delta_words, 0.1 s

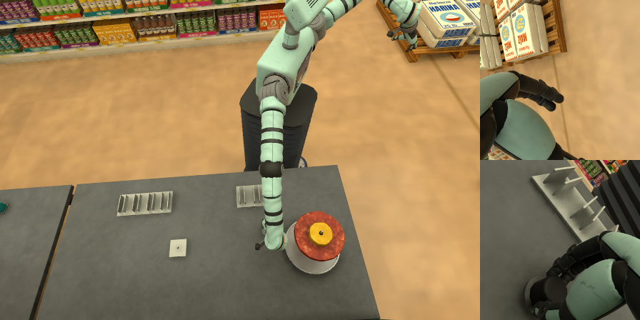R 45 1224 339, 0 100 0, -19 0 98, 24, tips 13 19 104, 20 55 105, 5 56 105. L 712 812 1092, 0 80 60, -80 -36 48, 75, tips 13 4 104, 20 -83 106, 5 -83 105. Base. Camera 2051, -6 86 51, 100 6 0

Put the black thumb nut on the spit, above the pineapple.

R up 15 near 1 close 15t501511497i499495499m500494498 L right 0t500501500m500500500 B500500500
